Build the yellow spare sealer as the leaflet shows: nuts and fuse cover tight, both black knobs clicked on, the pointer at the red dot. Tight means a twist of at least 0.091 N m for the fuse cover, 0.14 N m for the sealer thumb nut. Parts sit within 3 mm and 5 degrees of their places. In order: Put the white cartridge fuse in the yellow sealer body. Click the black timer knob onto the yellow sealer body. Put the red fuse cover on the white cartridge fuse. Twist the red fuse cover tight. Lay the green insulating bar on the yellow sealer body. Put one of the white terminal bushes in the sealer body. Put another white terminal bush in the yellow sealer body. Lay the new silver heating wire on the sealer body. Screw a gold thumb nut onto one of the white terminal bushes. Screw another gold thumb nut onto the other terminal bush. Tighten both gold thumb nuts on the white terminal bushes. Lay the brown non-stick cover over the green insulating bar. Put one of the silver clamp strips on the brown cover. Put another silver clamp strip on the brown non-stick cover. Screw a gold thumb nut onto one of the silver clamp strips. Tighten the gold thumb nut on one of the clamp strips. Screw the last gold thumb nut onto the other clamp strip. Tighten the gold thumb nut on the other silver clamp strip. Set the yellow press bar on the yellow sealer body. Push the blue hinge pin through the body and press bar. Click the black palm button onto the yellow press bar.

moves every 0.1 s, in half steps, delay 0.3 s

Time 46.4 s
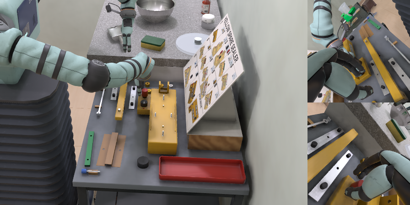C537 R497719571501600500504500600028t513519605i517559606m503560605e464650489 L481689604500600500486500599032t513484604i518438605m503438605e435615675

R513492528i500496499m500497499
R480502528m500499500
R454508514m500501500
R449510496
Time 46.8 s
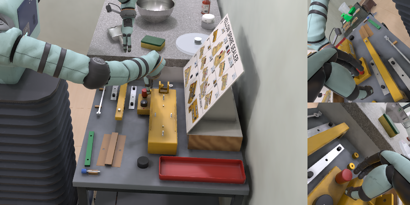C537 R506716572500600500504500600028t513519605i518561606m503559605e464650493 L482689604500600500486500599032t513484604i518438605m503438605e435615675

R452510484e502498468
R472506485e501496478
R488500492
hold
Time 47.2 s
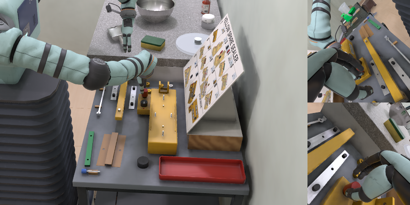C537 R498718574501600500504500600029t512518605i518559605m503560605e464650492 L481689604500600500486500599032t513484604i518438605m503438605e435615675

hold
R516494485
R532492473499498502500
R545488479
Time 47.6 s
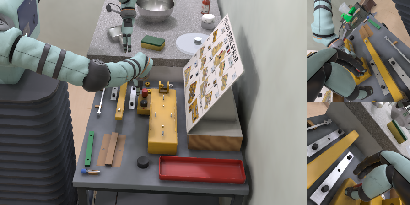C537 R495719573500600500504500600028t513519605i518559605m503560605e464649489 L482689604500600500486500599032t513484604i518438605m503438605e435615675

R552486493m500495499
R536488513501502498500m500493498
R509496528i499495500m500498500
R477504525
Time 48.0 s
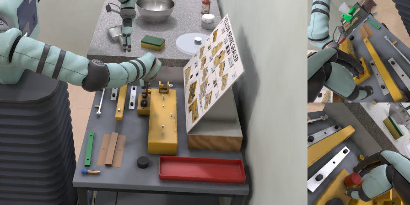C537 R503718570499600500503500600032t513519605i519565606m503563606e464650491 L481689604500600500486500599032t513484604i518438605m503438605e435615675

R453510511
R448510493
R458508482i500501500e504496469
R490498473
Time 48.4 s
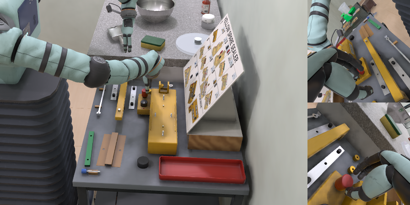C537 R503718574500600500504500600029t511518605i518559605m504559605e463651496 L482689604499600500487500599032t513484604i518438605m503438605e435615675

R520490472
R540486481
R552482493
R538486513m500493498
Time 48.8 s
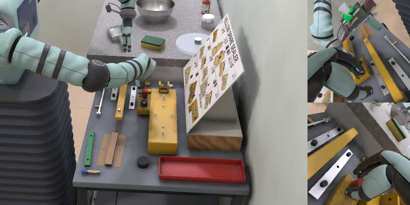C537 R498719571500600500503500600029t513519605i518560605m504562606e464650490 L481689604500600500486500599032t513484604i518438605m503438605e435615675

R509494528i499493499m500498499
R478502523i500497500
R455510512i500499500
R452510495i500501500
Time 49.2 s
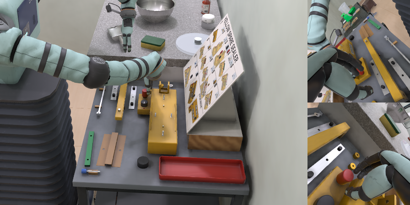C537 R506717572499600500503500600028t513519605i518561606m504558605e463650495 L481689604500600500486500599032t513484604i518438605m503438605e435615675

R458508482
R489498473e503494475
R521488470
R542484482
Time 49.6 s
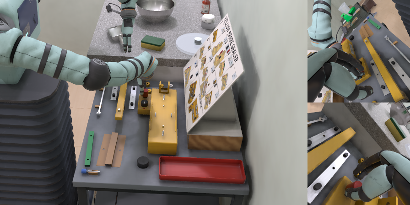C537 R498720573500600500504500600029t512518605i518559605m504559605e463651493 L482689604499600500486500599032t513484604i518438605m503438605e435615675

R554482494
R539488512m499491498
R511498527i499496500m500497500
R477506525
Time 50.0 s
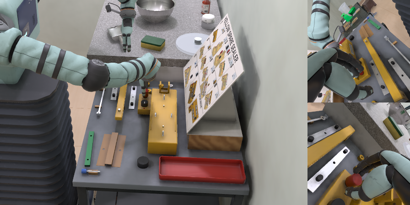C537 R502718570500600500503500600032t513519605i519563606m504564606e464650490 L481689604500600500486500599032t513484604i518438605m503438605e435615675

R450510512m500502501
R447510495m500502500
R459508483
R491500472e502494477
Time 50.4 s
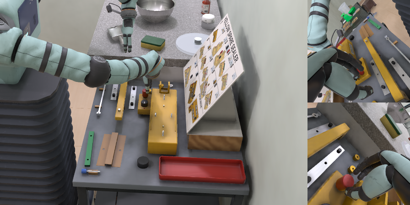C537 R503718574500600500504500600029t511517605i518559606m504558605e463650497 L482689604499600500487500599032t513484604i518438605m503438605e435615675

R521488470
R542482482
R554480494m499495499
R539486512m499491498
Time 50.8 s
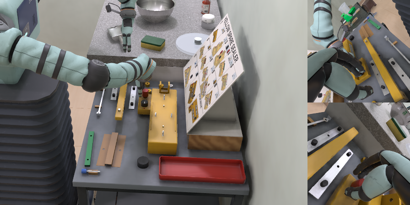C537 R498720571500600500503500600029t513519605i518559606m504562606e464650490 L481689604500600500486500599032t513484604i518438605m503438605e435615675

R511496527i499496499
R477504525m500499500
R453510511
R448510493m500501500
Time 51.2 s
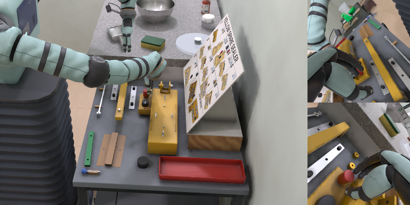C537 R506717572499600500503500600028t513519605i518560606m503559605e463650495 L482689604500600500486500599032t513484604i518438605m503438605e435615675

R459508483
R498502486
R530496492499498502500
R528494498500484500500
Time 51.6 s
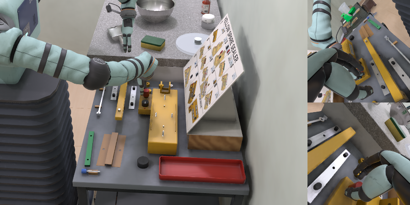C537 R498720573500600500504500600028t513518605i518559605m503559605e464650493 L481689604500600500486500599032t513484604i518438605m503438605e435615675

R510496498500472500500
R498496499500480500500
hold
hold
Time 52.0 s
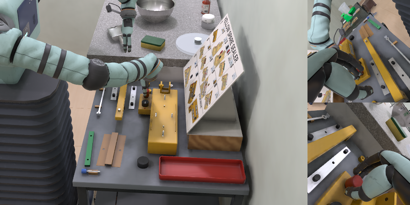C537 R502720572500600500495500600028t513519605i518559605m503560605e463652495 L482689604499600500486500599032t513484604i518438605m503438605e435615675

hold
hold
R499496497
R498484499
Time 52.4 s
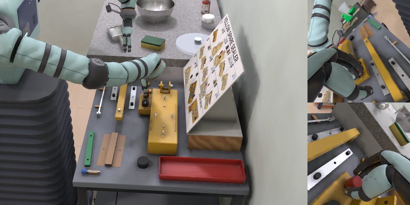C537 R502720572500600500489500599028t513519605i518559605m503560605e462653497 L481689604500600500486500599032t513484604i518438605m503438605e435615675

R496474498500502500500
R496476498501510498500e511480485
R499482497501518498500
R501488498500520500500
R501492498500516500500
